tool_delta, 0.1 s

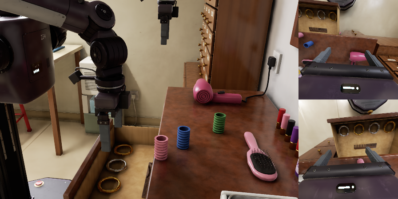R -89 336 595, 0 100 0, 13 0 99, 110. L 60 163 1008, 0 100 0, 13 0 99, 110. Camera 1195, 0 38 93, 100 -1 0

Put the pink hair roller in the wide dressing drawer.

R489506501500500500460 L500500501
